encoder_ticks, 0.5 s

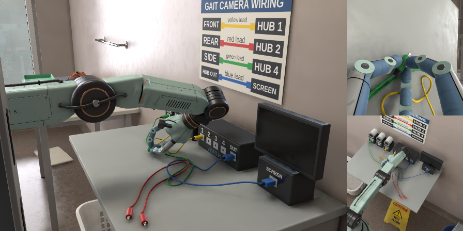R joints 4 73 24 -145 -111 107, 570 93 26, -50 57 -66, 43 82 38, 9, tips 0 -14 146, 8 5 145, -12 9 146. Torso joints 287. Base. Camera 166 -791 427, 45 84 -29, 88 -47 0
2093,2880,2321,400,784,3261,9,0,-14,146,8,5,145,-12,9,146,287,0,0,2048

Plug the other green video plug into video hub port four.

2096,2853,2365,405,804,3263,0,0,-10,145,7,4,145,-8,5,144,287,0,0,2048
